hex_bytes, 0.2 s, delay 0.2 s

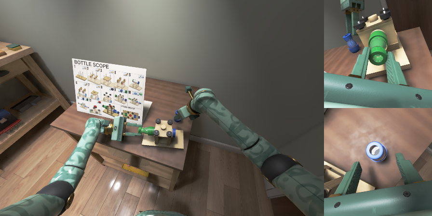R 104 497 400, -25 88 40, 85 0 52, 64. L -108 508 315, 100 8 -5, -9 56 -83, 30. Base. Head 3 48. Camera 1333, 0 74 67, 100 0 0

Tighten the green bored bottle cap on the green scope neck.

8097EB90680080080076A800800800800800800C64800800800800800
